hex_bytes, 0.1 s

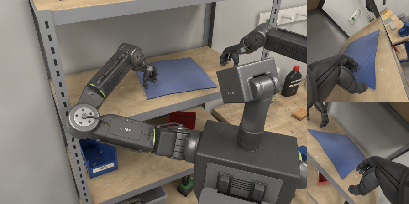R 298 522 1039, -7 100 7, -54 -10 83, 42, tips 13 13 105, 18 67 105, 3 67 105, -10 68 102, -23 69 91. L -21 573 997, 4 100 5, -51 6 -86, 42, tips 13 -12 104, 18 -67 106, 3 -67 105, -10 -67 102, -24 -69 92. Camera 2010, -1 55 83, 100 1 0

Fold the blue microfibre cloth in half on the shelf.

8138568607E680A7197938008008008008008008008008008008008008008008008088027FD80080080079F800800800800800800800800800800800800800800800
